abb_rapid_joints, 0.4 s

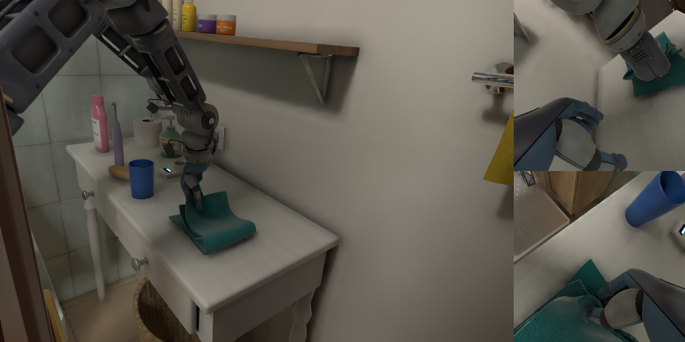R joints -27 42 -11 106 13 33 -78, 630 -7 810, -4 -60 -80, 5 80 -60, 1, tips 13 28 105, 18 42 105, 3 40 106, -10 37 100. L joints 41 44 40 102 20 29 -88, 727 148 892, 3 -1 -100, -54 84 -3, 55, tips 13 -5 104, 17 -73 105, 4 -73 105, -10 -74 103. Torso joints 487. Camera 259 -616 1200, 63 68 -38, 76 -65 8
T_ROB_R: MoveAbsJ [-27.3,41.8,-10.6,106.0,12.7,33.4,-77.5], vmax, fine, tool0;
T_ROB_R: g_MoveTo 1.0;
T_ROB_R: Set_thumb [13.3,27.6,105.5];
T_ROB_R: Set_index [17.9,42.2,105.5];
T_ROB_R: Set_middle [3.5,40.4,106.1];
T_ROB_R: Set_ring [-9.6,37.1,100.3];
T_ROB_L: MoveAbsJ [41.2,43.6,39.7,101.5,20.3,29.0,-88.4], vmax, fine, tool0;
T_ROB_L: g_MoveTo 55.5;
T_ROB_L: Set_thumb [12.7,-5.2,104.4];
T_ROB_L: Set_index [17.4,-73.1,105.1];
T_ROB_L: Set_middle [3.6,-73.4,105.4];
T_ROB_L: Set_ring [-10.3,-73.6,102.6];
Set_torso [486.8];

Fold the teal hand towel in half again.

T_ROB_R: MoveAbsJ [-31.6,45.2,-12.7,104.1,11.2,32.8,-73.1], vmax, fine, tool0;
T_ROB_R: g_MoveTo 0.0;
T_ROB_R: Set_thumb [16.9,62.9,87.8];
T_ROB_R: Set_index [15.2,23.4,95.7];
T_ROB_R: Set_middle [4.5,29.3,100.0];
T_ROB_R: Set_ring [-10.0,36.8,100.2];
T_ROB_L: g_MoveTo 55.4;
T_ROB_L: Set_thumb [12.7,-5.0,104.2];
T_ROB_L: Set_index [17.3,-72.8,105.1];
T_ROB_L: Set_middle [3.9,-73.2,105.0];
T_ROB_L: Set_ring [-10.3,-73.8,102.6];
